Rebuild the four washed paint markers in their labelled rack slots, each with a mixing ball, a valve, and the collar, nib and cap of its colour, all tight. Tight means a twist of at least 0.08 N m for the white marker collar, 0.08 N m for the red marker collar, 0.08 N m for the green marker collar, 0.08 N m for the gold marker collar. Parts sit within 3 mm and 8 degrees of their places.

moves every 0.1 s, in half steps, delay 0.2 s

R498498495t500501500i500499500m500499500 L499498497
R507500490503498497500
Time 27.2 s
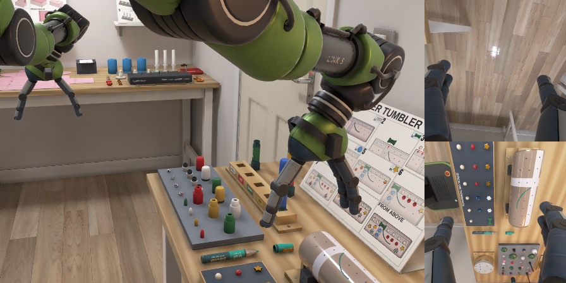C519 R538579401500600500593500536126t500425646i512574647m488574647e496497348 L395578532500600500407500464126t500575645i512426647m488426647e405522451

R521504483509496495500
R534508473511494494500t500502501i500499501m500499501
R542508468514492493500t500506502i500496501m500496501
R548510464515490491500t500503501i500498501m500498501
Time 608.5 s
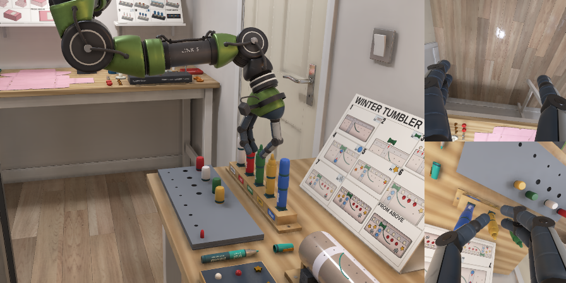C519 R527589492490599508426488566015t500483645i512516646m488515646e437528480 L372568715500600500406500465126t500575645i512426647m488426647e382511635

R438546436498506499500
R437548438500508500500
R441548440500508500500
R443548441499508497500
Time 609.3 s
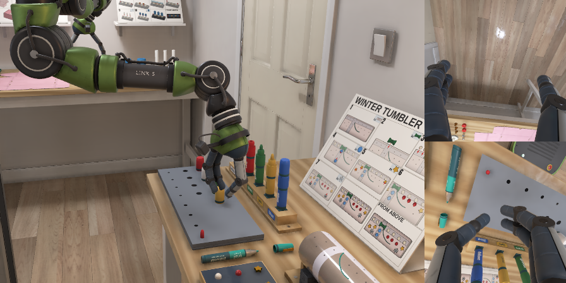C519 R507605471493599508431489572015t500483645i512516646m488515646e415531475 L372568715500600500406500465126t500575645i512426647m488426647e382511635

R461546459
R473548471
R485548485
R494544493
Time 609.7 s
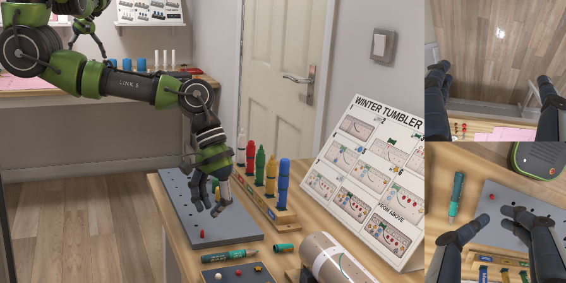C519 R500612464493599508433490573015t500483645i512516646m488515646e410530475 L372568715500600500406500465126t500575645i512426647m488426647e382511635

R498536495
R499522497
hold
R499502497
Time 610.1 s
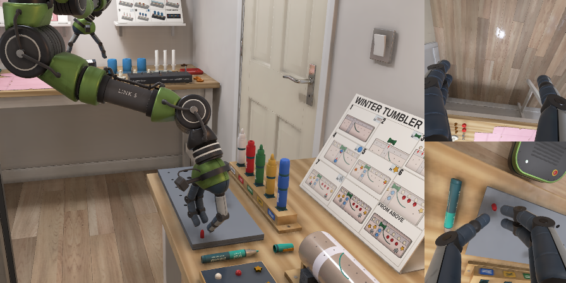C519 R499620462493599507433490573015t500483645i512516646m488515646e410530475 L372568715500600500406500465126t500575645i512426647m488426647e382511635

R499500497
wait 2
R499504497i500499500
R499506497i500501500
R497508497t500503499i500498499m500498499
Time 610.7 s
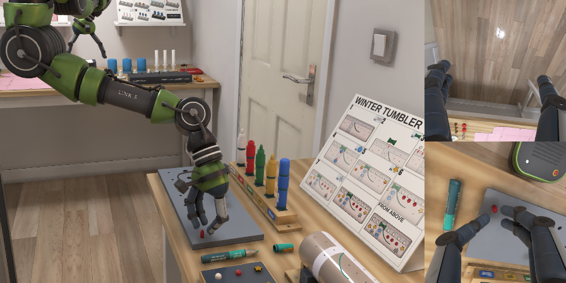C519 R499620462493599507433490573015t500483645i512516646m488515646e411530475 L372568715500600500406500465126t500575645i512426647m488426647e382511635

R497510497t500502500i500498500m500499500
R497510497t500504499i500497499m500497499
R497510497t500508497i500493498m500493498
Rt500499501i500500501m500500501
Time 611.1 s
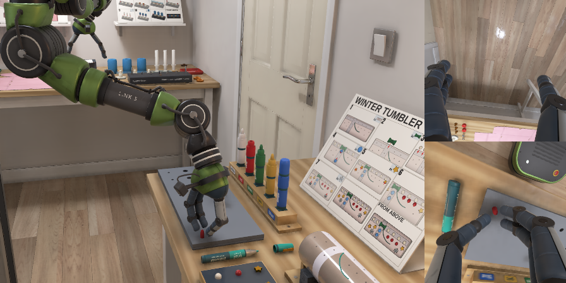C519 R498622462493599507433490573012t500485645i512515646m488515646e411530475 L372568715500600500406500465126t500575645i512426647m488426647e382511635

Rt500502500i500499500m500499500
Rt500495502i500503501m500503501
Ri500502501
Rt500497501m500502501
hold
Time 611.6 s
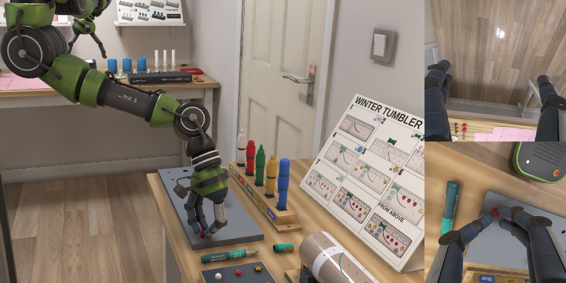C519 R498623462493599507433490573007t500488645i512512646m488512646e412530475 L372568715500600500406500465126t500575645i512426647m488426647e382511635

Rt500503499i500498499m500498500
R501502498t500502500i500498500m500498500
Rt500503499i500497499m500498499
Rt500504499i500496499m500497499
Rt500501500i500499500m500499500
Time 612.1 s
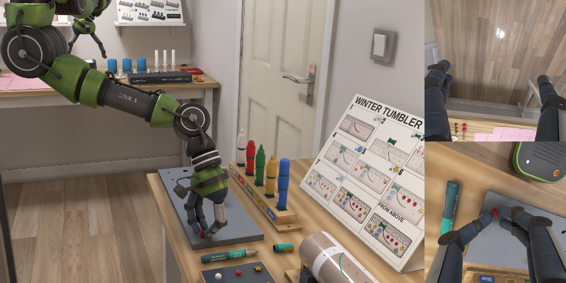C519 R498623462493599507433490573009t500487645i512513646m488512646e412530475 L372568715500600500406500465126t500575645i512426647m488426647e382511635

Rt500502501i500497501m500497501
Rt500502501i500497501m500497501
Rt500503500i500496500m500496500
Rt500505500i500494500m500494500
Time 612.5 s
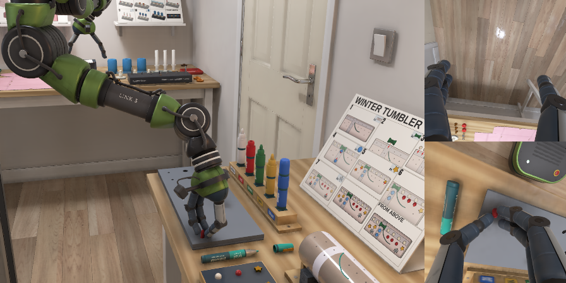C519 R498623462493599507433490573004t500489645i512511647m488511647e412531475 L372568715500600500406500465126t500575645i512426647m488426647e382511635

Rt500501499i500498499m500499499
Rt500504498i500496498m500498499
Rt500504497i500495497m500498498
Rt500505498m500497499
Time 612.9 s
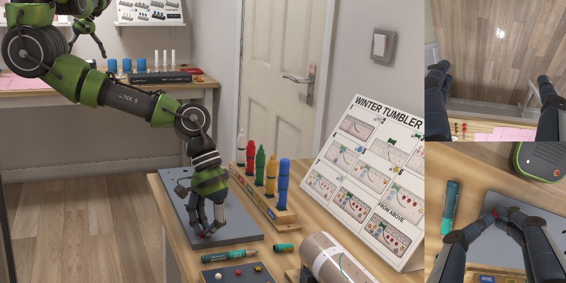C519 R498623462493599507433490573000t500491646i512509647m488506646e412531475 L372568715500600500406500465126t500575645i512426647m488426647e382511635

Ri500494498
hold
hold
R499494497
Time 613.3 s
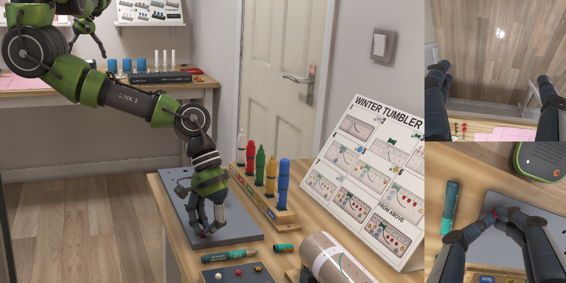C519 R498623462493599507433490573000t500492645i512509647m488504645e412531475 L372568715500600500406500465126t500575645i512426647m488426647e382511635

R499490497
R499486497
R499484497
R499482497
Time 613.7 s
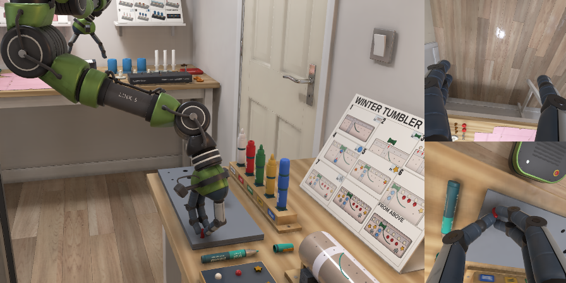C519 R498622462493599507433490573000t500492645i512509647m488504645e412530475 L372568715500600500406500465126t500575645i512426647m488426647e382511635

R497482497
R497484497
R499486497
R498490499
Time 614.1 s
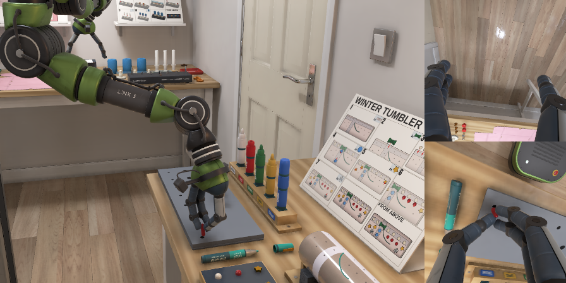C519 R498619462493600507433490573000t500492645i512509647m488504645e410530475 L372568715500600500406500465126t500575645i512426647m488426647e382511635

hold
hold
R499500497
hold
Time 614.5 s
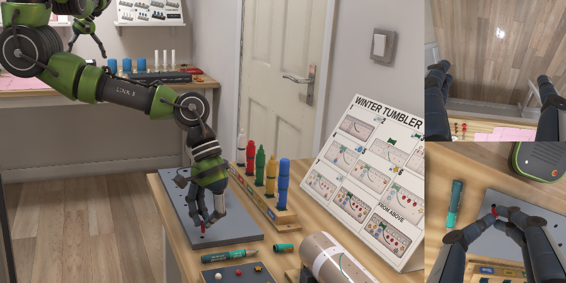C519 R498618462493599507433490573000t500492645i512509647m488504645e409530475 L372568715500600500406500465126t500575645i512426647m488426647e382511635

hold
R501492503
R504484506
R504474511
R505468513
R507464518
R511464524
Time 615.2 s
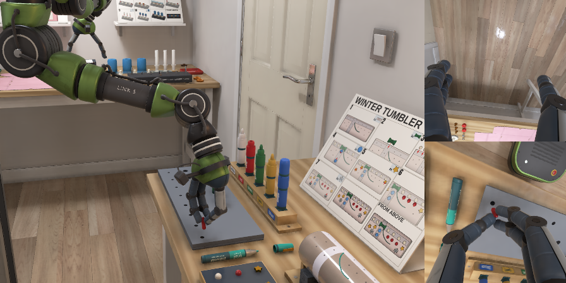C519 R499616463493600507433490573000t500492645i512509647m488504645e409530475 L372568715500600500406500465126t500575645i512426647m488426647e382511635

R516464535502500501500
R519466541
R522468551501500503500t500503499i500493497
R526472557501500503500
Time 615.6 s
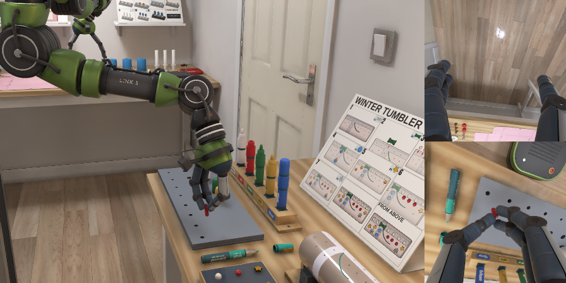C519 R501609468493600507433490573000t500492645i512509647m488504645e409530475 L372568715500600500406500465126t500575645i512426647m488426647e382511635

R526474561502500505500
R529476565
R528476566
R528474566501500503500
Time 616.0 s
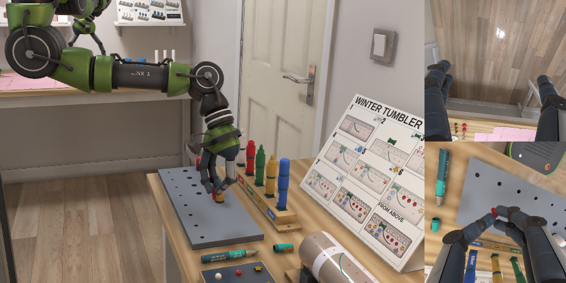C519 R505604477492599508433489573000t500492645i512509647m488504645e414531474 L372568715500600500406500465126t500575645i512426647m488426647e382511635

R526472567
R527472568503500503500
R528470571503500503500
R528470571502500505500
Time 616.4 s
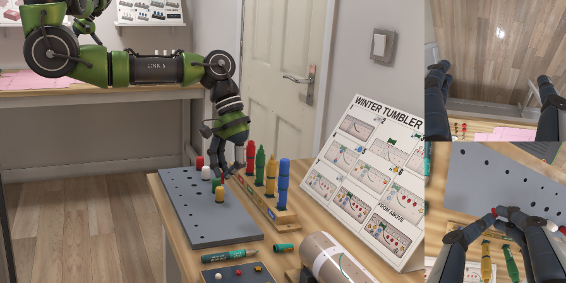C519 R510600489490599508433488573000t500492645i512509647m488504645e421530476 L372568715500600500406500465126t500575645i512426647m488426647e382511635

R529468574
R531470574503500503500
R532470572503500503500
R534474569
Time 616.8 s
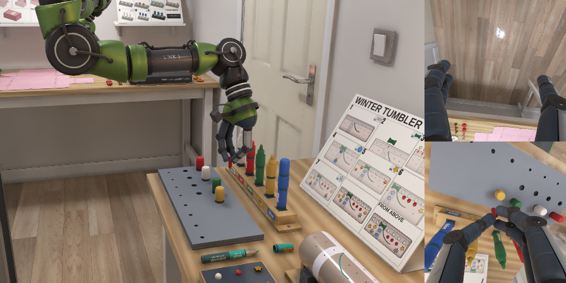C519 R515595502488599508433486573000t500492645i512509647m488504645e429529480 L372568715500600500406500465126t500575645i512426647m488426647e382511635

R533476566501500503500
R531476565501500503500
R528480562
R526484561503500503500
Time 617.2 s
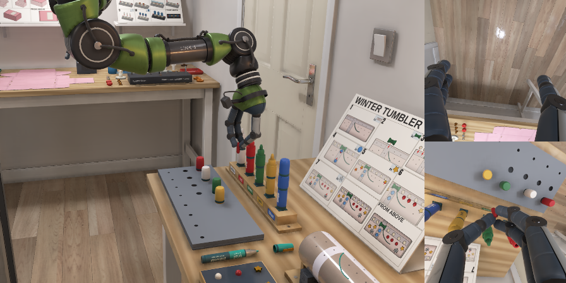C519 R521590515486599509434484573000t500492645i512509647m488504645e439527485 L372568715500600500406500465126t500575645i512426647m488426647e382511635

R523488558
R521492557
R521496553
R521500548
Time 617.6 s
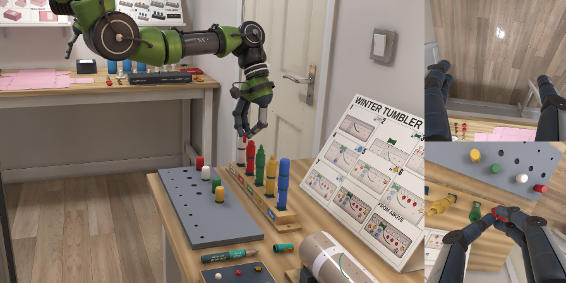C519 R526588526484598510434482573000t500492645i512509647m488504645e447524492 L372568715500600500406500465126t500575645i512426647m488426647e382511635

R519506541500500500500
R517510536
R511516524
R503518512
